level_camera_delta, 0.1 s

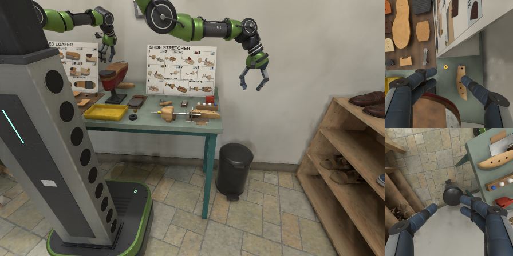R 280 303 802, 1 100 0, -92 1 40, 42, tips 0 -30 145, 12 29 146, -12 29 146. L -514 283 1149, -29 94 -15, 20 22 95, 45, tips 0 32 146, 12 -31 146, -12 -31 146. Base. Camera 1265, 1 56 83, 100 -2 0

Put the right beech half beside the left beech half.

R500500500500500500499t500501500i500499500m500500500 L506527513500504500501t500500499i500500500m500500500 B500500500
